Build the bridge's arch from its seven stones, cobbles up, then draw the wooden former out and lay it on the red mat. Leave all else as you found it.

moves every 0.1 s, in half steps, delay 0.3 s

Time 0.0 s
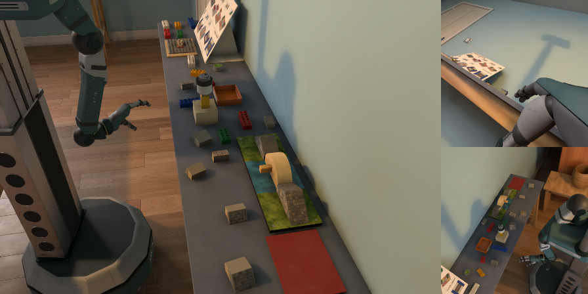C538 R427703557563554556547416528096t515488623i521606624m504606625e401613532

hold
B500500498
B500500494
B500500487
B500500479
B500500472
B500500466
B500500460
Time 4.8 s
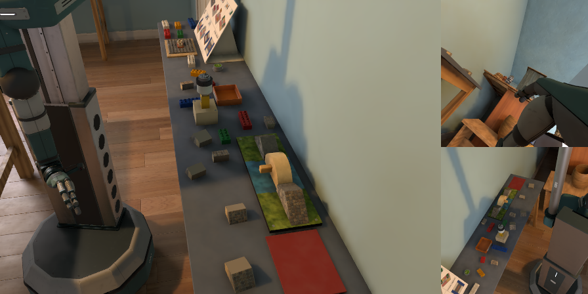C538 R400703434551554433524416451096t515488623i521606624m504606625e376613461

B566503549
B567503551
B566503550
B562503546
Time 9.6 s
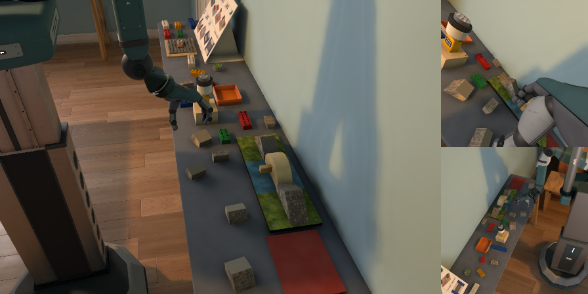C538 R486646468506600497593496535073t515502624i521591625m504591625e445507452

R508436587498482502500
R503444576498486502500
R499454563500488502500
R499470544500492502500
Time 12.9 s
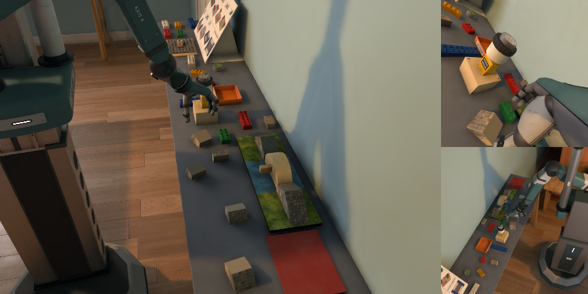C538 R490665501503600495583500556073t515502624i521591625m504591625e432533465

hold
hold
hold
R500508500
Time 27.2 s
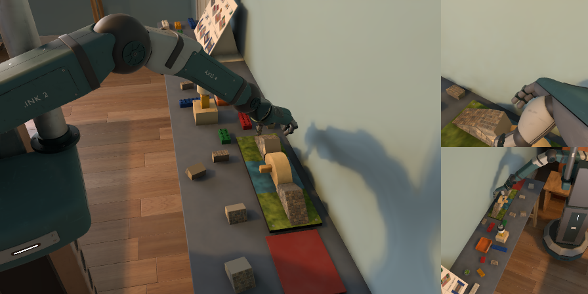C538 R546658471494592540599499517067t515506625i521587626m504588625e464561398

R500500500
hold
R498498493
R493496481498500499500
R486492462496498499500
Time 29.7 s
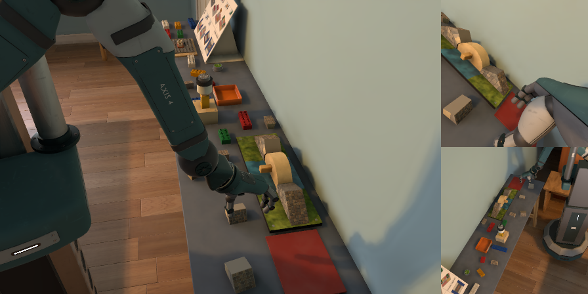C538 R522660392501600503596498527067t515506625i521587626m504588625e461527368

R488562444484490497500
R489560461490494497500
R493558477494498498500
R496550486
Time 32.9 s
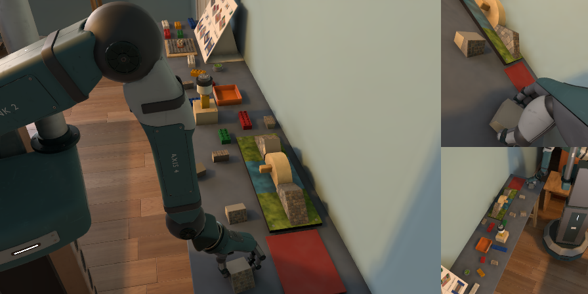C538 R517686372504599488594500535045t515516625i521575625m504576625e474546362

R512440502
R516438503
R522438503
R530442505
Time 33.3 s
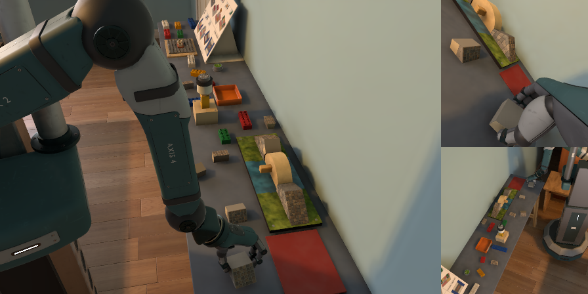C538 R517679372504599488594500535045t515516625i520575625m504576625e471540361

R532452506
R528462504
R520474502
R512484502
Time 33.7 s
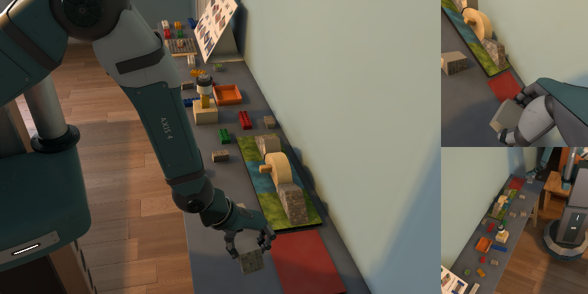C538 R522667373504599488594500535045t515516625i520575625m504576625e466531360

R504492501
R502496501
hold
hold
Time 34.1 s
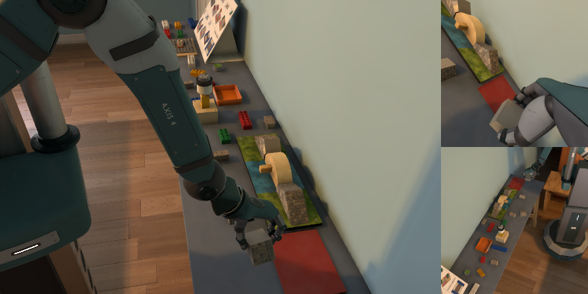C538 R526661373504599488594500535045t515516625i520575625m504576625e463528360

hold
B497500498
B491500495
B485500491
B478500487
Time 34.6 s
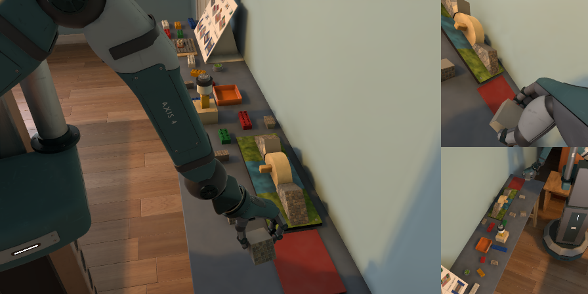C538 R527661373504599488594500535045t515516625i520575625m504576625e463527360

B472500483
B465501479
R498498499 B460501476
B454501474
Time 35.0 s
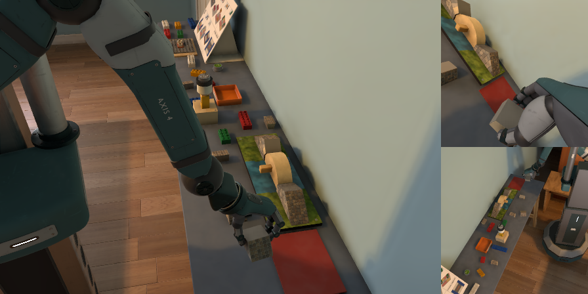C538 R525661376504599488594500533045t515516625i520575625m504576625e461527363

B449501472
B444502468
B440502466
B436502464
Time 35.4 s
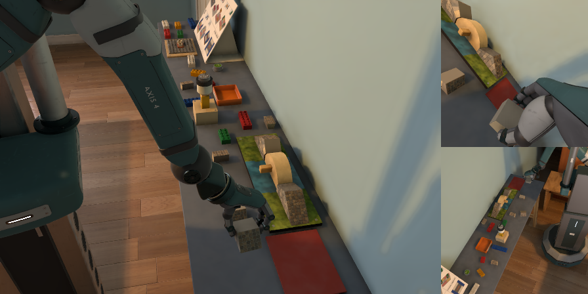C538 R519661382503599488596500527045t515516625i520575625m504576625e455527374

B432502463
B429503460
B426503459
B425503458
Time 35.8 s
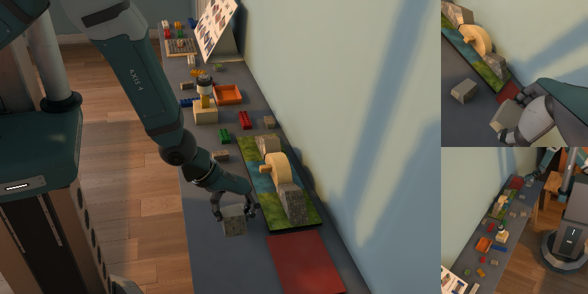C538 R513661391502599487598500519045t515516625i520575625m504576625e448527390

B424503458
R500500498 B423503457
B422503457
B422503457
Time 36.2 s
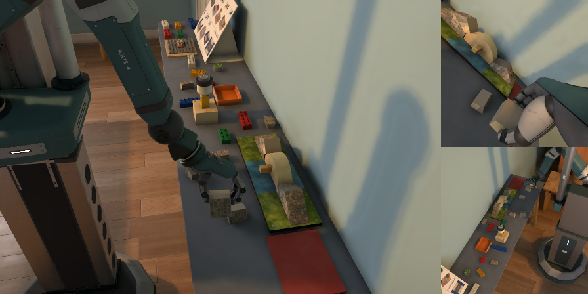C538 R505661406500599487600500506045t515516625i520575625m504576625e441527412

R500498500 B423503457
B424503458
B427503459
B430503461
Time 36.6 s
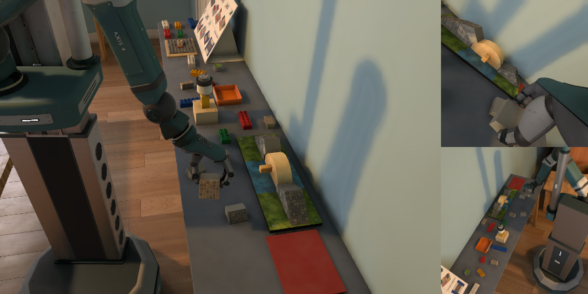C538 R499661422499599487600500493045t515516625i520575625m504576625e436527435

B432503463
B435503465
B439502467
B445502470
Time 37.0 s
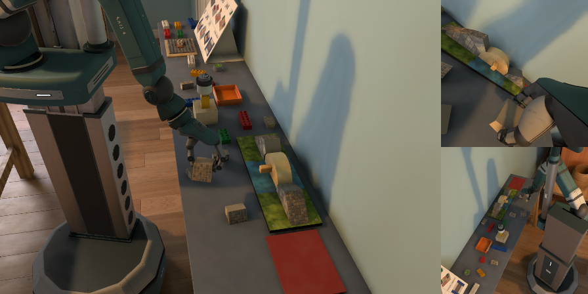C538 R496661437497599487598500481045t515516625i520575625m504576625e435527458

B449502472
B454502475
B459501479
R501498502 B466501482
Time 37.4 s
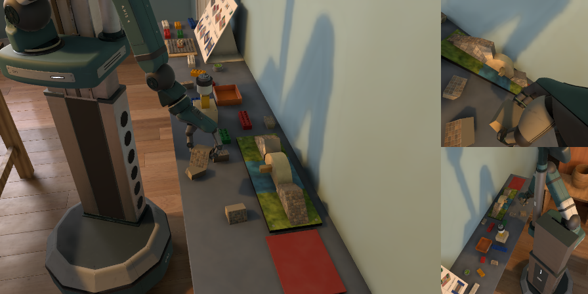C538 R494661450496599488596500471045t515516625i520575625m504576625e435527477

B472501485
B478501488
B484501492
R500500500 B491501495
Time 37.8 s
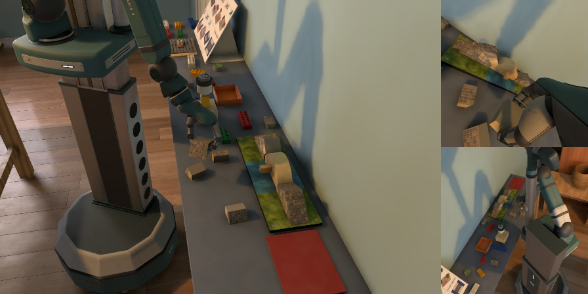C538 R494661460495599488594500465045t515516625i520575625m504576625e437527490

hold
hold
hold
hold
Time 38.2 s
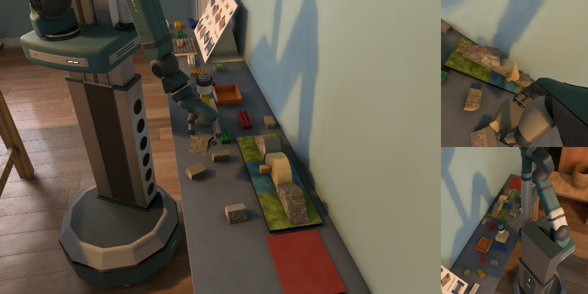C538 R494661464495599488593500463045t515516625i520575625m504576625e438527496

hold
hold
R510498493498498501500 B500500500
R523496487497496499500
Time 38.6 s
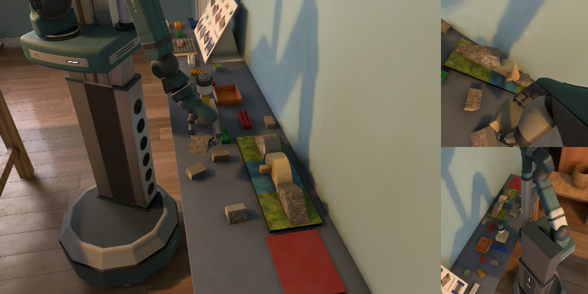C538 R494661464495599488593500463045t515516625i520575625m504576625e438527496

R540492477494494501500
R552490469494490501500
R564488463491488500500
R571488462489488501500
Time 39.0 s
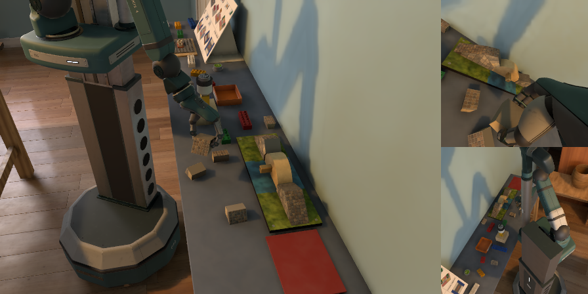C538 R496660462495599487593500464045t515516625i520575625m504576625e439528495

R573492463489486501500
R573492463487484500500
R574494465487484500500
R574496465485484500500
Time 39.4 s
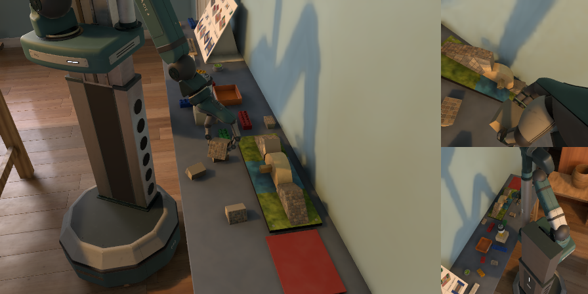C538 R509659455495598481596499471045t515516625i520575625m504576625e442532494

R575498467485482500500
R574500470482480500500
R572504475480480500500
R569510479480478500500
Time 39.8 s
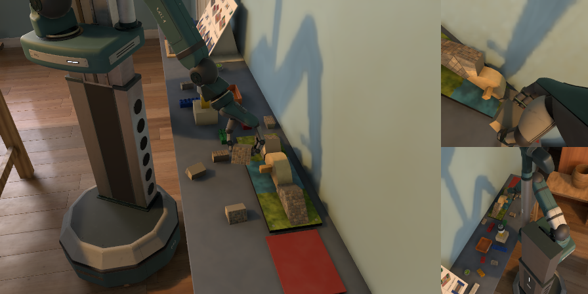C538 R524658447497596472598498482045t515516625i520575625m504576625e446541493

R566516480480478500500
R559520484480478500500
R548524489480480500500
R539526493480480500500
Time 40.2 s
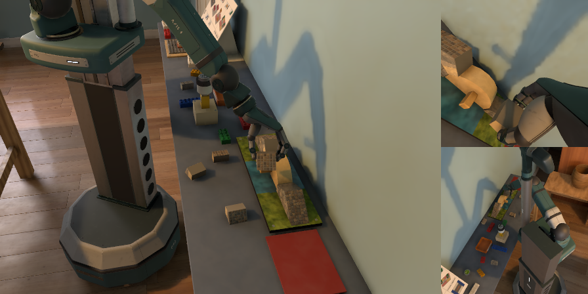C538 R540659441501592460600498497045t515516625i520575625m504576625e452552492

R529528495482484500500
R521530497487488500500t500521496i500487498
R513530500493494499500
R509530500
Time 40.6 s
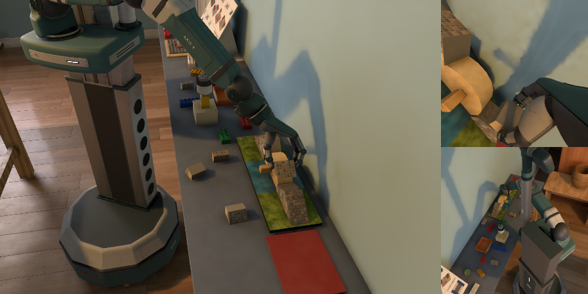C538 R550663437506585448599500512045t515516625i520575625m504576625e455565491

R504522500
R503516501
hold
hold
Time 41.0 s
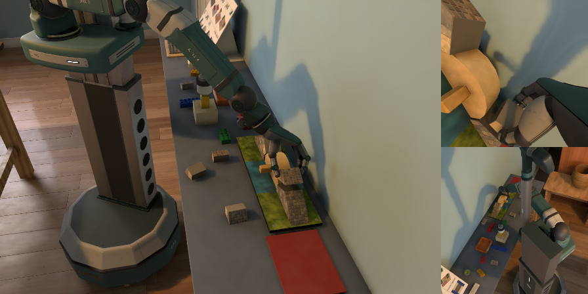C538 R554670437510582444599500517045t515516625i521575625m504576625e457573491

R498498501
hold
hold
R500500500
R500504500
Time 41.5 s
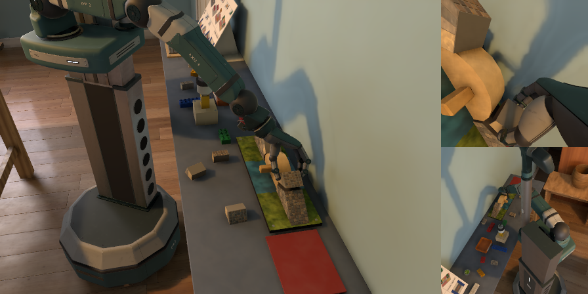C538 R554672437510582444599500517045t515516625i521575625m504576625e457576491

R498508501
R496508502
R498508501
R498508501
R498506501
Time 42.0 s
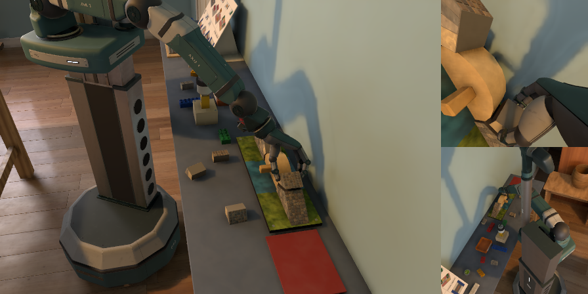C538 R554673437510582444599500517045t515516625i521575625m504576625e457577491

R498504501
R500504500
R500502500
hold
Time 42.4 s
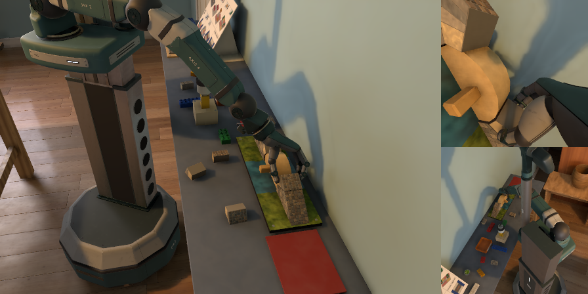C538 R554675437510582444599500517045t515516625i521575625m504576625e457578491

hold
Rt501516497i500490498m500494499
Rt500505500i500497500m500498500
Rt500499500i500501500m500501500
Rt500497500i500503500m500503500
Rt500496500i500505500m500505500
Rt500490500i500512500m500511500
Rt500492500i500510500m500509500
